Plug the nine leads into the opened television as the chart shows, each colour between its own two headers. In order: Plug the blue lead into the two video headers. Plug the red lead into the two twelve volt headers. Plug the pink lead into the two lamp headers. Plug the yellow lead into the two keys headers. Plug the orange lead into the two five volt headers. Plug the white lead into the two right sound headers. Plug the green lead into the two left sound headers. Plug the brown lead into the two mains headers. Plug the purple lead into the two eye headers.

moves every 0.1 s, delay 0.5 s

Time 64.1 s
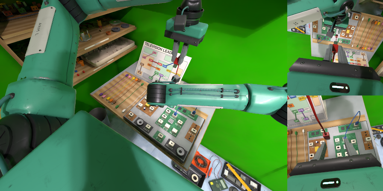C550 R534620343540577550579500438055e600559290 L532562342500600500421500561017e441521359 E532550

hold
R501499498
hold
R501499498
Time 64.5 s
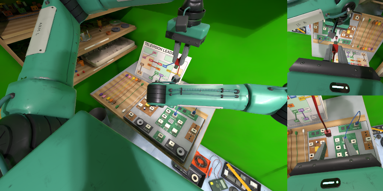C550 R534620343539577551579500438055e600559290 L532562341500600499421501561017e442521359 E532550

hold
hold
hold
hold
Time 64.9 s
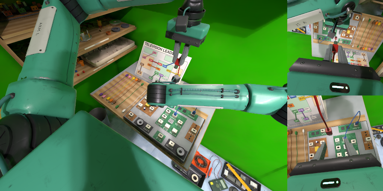C550 R534620343539577551579500438055e600559290 L532562342500600499421501561017e442521359 E532550

hold
hold
hold
hold
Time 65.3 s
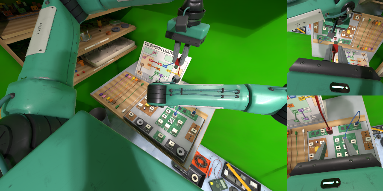C550 R534620343539577551579500438055e600559290 L532562342500600499421501561017e442521359 E532550

hold
hold
hold
R503498505501500500497
